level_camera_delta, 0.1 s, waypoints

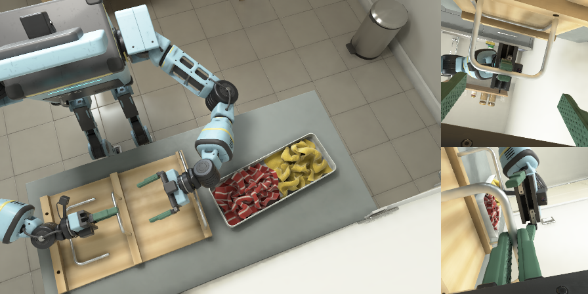R -289 1058 177, 94 0 35, 0 -100 0, 9. L -187 1047 206, -89 24 -38, 40 0 -92, 108. Base. Camera 1205, 4 94 35, 100 -4 0

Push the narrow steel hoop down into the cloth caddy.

R500502500499500499491 L500501500499500500500 B499500500
